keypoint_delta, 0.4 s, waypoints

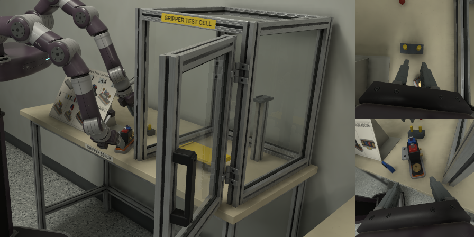R -236 650 1585, 19 62 76, 97 0 -24, 76. L -162 601 1835, 36 89 30, 62 1 -78, 32. Base. Camera 711, 1 32 95, 100 -4 0

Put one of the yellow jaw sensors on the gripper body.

R500500500 L495529504537433590519434571 B500500500
